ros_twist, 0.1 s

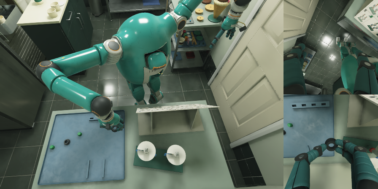R 354 -430 238, 0 0 -100, 50 87 0, 21, tips 0 -19 145, 12 19 146, -12 19 146. L 300 321 360, 0 0 -100, 0 -100 0, 126, tips 0 75 145, 12 -74 147, -12 -74 147. Base. Camera 636 -428 939, -44 26 -86, 56 83 -3

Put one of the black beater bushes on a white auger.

right_twist: {linear: {x: 0.157, y: 0.090, z: 0.080}, angular: {x: 0.00, y: 0.00, z: 0.00}}
right_gripper: {position: 0.006}
right_thumb: {thumb_x: 0.000, thumb_y: 0.000, thumb_z: 0.000}
right_index: {index_x: 0.000, index_y: 0.000, index_z: 0.000}
right_middle: {middle_x: 0.000, middle_y: 0.000, middle_z: 0.000}
left_twist: {linear: {x: 0.000, y: 0.000, z: 0.000}, angular: {x: 0.00, y: 0.00, z: 0.00}}
left_gripper: {position: 0.126}
left_thumb: {thumb_x: 0.000, thumb_y: 0.000, thumb_z: 0.000}
left_index: {index_x: 0.000, index_y: 0.000, index_z: 0.000}
left_middle: {middle_x: 0.000, middle_y: 0.000, middle_z: 0.000}
cmd_vel: {linear: {x: 0.000, y: 0.000}, angular: {z: 0.00}}
